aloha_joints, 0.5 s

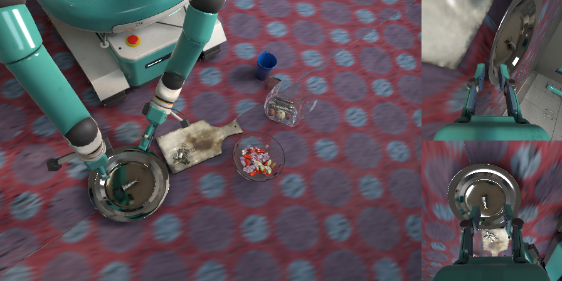R joints 24 57 91 -40 29 108, 500 -352 155, 0 0 -100, -99 11 0, 42. L joints -19 103 83 153 39 -104, 451 -196 42, 36 -69 -63, 41 -49 77, 26. Torso joints 6. Camera 886 -361 1052, -29 32 -90, 57 82 10
[-0.328, 1.790, 1.454, 2.664, 0.683, -1.808, 0.27, 0.414, 1.002, 1.595, -0.703, 0.501, 1.880, 0.44, 0.006]

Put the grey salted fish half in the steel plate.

[-0.332, 1.527, 1.848, 2.728, 0.799, -1.889, 0.27, 0.415, 0.994, 1.598, -0.697, 0.508, 1.873, 0.44, 0.006]
